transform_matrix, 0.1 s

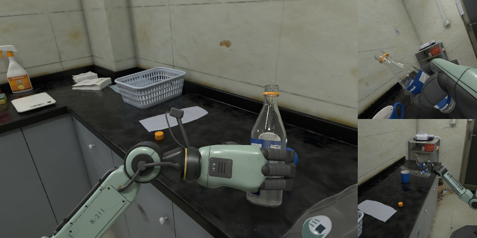R 330 -566 131, 59 -71 -38, -66 -70 28, 29, tips 19 34 147, 27 85 148, 5 78 149, -16 84 145. Camera -110 -428 437, 89 11 -44, 9 -99 -6
matrix: 0.463 -0.661 0.590 0.330 -0.086 -0.696 -0.713 -0.566 0.882 0.279 -0.379 0.131; gripper: 0.029; thumb: 0.019 0.034 0.147; index: 0.027 0.085 0.148; middle: 0.005 0.078 0.149; ring: -0.016 0.084 0.145

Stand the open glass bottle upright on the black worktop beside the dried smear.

matrix: 0.273 -0.695 0.665 0.340 -0.042 -0.699 -0.714 -0.558 0.961 0.167 -0.220 0.129; gripper: 0.014; thumb: 0.021 0.057 0.141; index: 0.027 0.071 0.146; middle: 0.005 0.069 0.146; ring: -0.016 0.078 0.143
